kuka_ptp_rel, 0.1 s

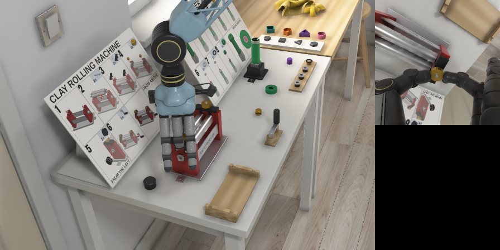R joints 18 51 14 86 -15 45 -89, 815 -110 121, 1 1 -100, -2 100 1, 21, tips 0 -24 157, 30 108 170, 0 20 158, -30 107 171. Torso joints 529. Base. Camera 706 915 917, 7 -80 -59, -100 -1 -9

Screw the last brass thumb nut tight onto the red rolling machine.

PTP_REL {A1 -1.71, A2 -0.46, A3 -2.60, A4 0.37, A5 2.66, A6 -0.78, A7 8.86}
GRIP(6.0)
